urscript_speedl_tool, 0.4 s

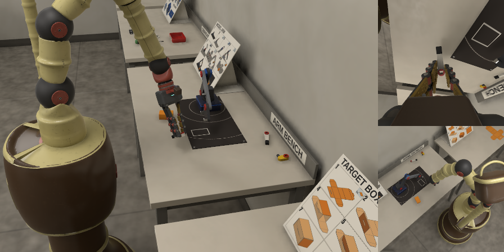R -38 809 1254, 27 91 -32, 79 -2 61, 19. Base. Camera 901, 0 53 85, 100 0 0

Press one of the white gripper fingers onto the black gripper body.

speedl(in_tool([0.085, 0.153, -0.040, -0.68, -0.79, -0.75]), a=5)
rq_move(254)
set_base([0.000, 0.000, 0.000])
